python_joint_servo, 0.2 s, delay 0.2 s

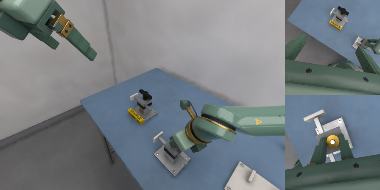R joints 100 38 -105 127 -138 76 37, 423 -77 959, 31 25 -92, 62 -79 0, 27. L joints 123 56 -66 123 -122 121 9, 418 206 1279, 55 -18 -82, -35 -94 -3, 110. Torso joints 328. Base. Camera 155 11 1376, 77 10 -63, 13 -99 0
right.servo_j([1.747, 0.656, -1.830, 2.224, -2.405, 1.333, 0.649])
right.gripper.move(0.027)
left.servo_j([2.138, 0.972, -1.145, 2.147, -2.133, 2.106, 0.150])
left.gripper.move(0.110)
torso.move(0.328)
base.move(0.000, 0.000, 0.000)

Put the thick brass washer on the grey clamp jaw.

right.servo_j([1.745, 0.656, -1.830, 2.225, -2.407, 1.333, 0.651])
right.gripper.move(0.064)
left.servo_j([2.139, 0.971, -1.145, 2.147, -2.133, 2.106, 0.150])
